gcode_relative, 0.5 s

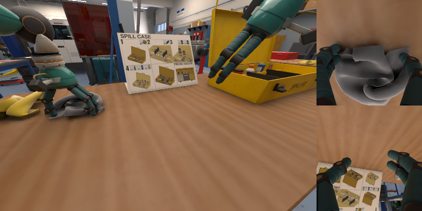R 483 -173 1003, 30 30 -91, -71 71 0, 70, tips 0 -44 146, 12 43 147, -12 43 147. L 503 288 866, 0 -1 -100, -12 99 -1, 115, tips 0 68 145, 12 -63 147, -12 -65 146. Base. Head 0 30. Camera 198 0 1065, 87 0 -50, 0 -100 0

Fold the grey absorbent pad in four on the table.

T1 G91 G1 X0.0 Y0.0 Z0.0 A0.0 B0.0 C0.0 S70.3
T2 G91 G1 X0.0 Y0.0 Z0.0 A0.0 B0.0 C0.0 S85.5
T2 M100 (thumb) 0.0 -11.2 1.0
T2 M100 (index) 0.0 9.2 0.8
T2 M100 (middle) 0.0 8.2 0.9
